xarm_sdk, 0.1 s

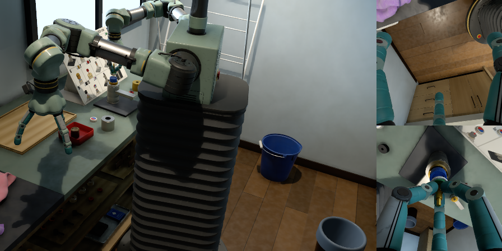R 433 -375 989, 0 0 -100, -13 -99 0, 7, tips 0 -11 146, 10 5 146, -11 7 147. L 348 492 1138, 0 0 -100, 0 -100 0, 142, tips 0 82 147, 71 -41 147, -71 -41 147. Base. Camera -110 1422 1786, 7 -86 -50, -98 -15 11
right.set_servo_cartesian([433.5, -374.6, 988.8, 180.0, -0.3, -7.7])
right.set_gripper_position(42)
right.move_thumb(0.0, -10.9, 146.2)
right.move_index(9.5, 5.3, 146.0)
right.move_middle(-10.8, 6.7, 146.5)
left.set_servo_cartesian([347.9, 492.4, 1137.5, -180.0, 0.1, 0.0])
left.set_gripper_position(850)
left.move_thumb(0.0, 82.0, 146.6)
left.move_index(71.1, -41.0, 146.5)
left.move_middle(-71.1, -41.0, 146.5)
base.move(0.0, 0.0, 0.0)

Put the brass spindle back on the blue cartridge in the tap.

right.set_servo_cartesian([433.0, -373.5, 982.3, 179.9, -0.3, -7.7])
right.set_gripper_position(0)
right.move_thumb(0.0, 4.0, 138.2)
right.move_index(-8.4, -4.6, 134.0)
right.move_middle(9.1, -6.2, 132.6)
left.set_servo_cartesian([347.7, 492.3, 1137.7, -180.0, 0.1, 0.0])
